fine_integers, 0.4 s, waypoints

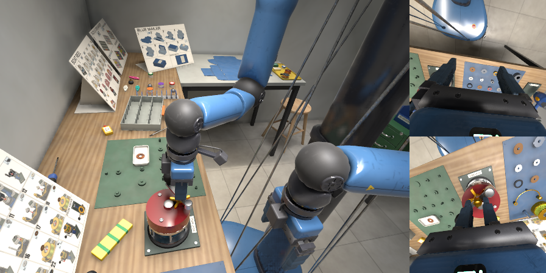R 350 32 179, 0 -1 -100, 11 99 0, 26. L 159 202 192, 0 0 -100, 0 100 0, 94. Base. Camera 407 399 645, -22 -76 -61, -97 21 9
34990,3228,17907,1759,31333,-80,2585,15911,20162,19226,-2,-31413,-4,9400,0,0,0

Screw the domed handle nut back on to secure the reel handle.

35019,3245,17971,-11830,29123,-97,2585,15915,20182,19217,-2,-31414,-2,9400,-4,2,0
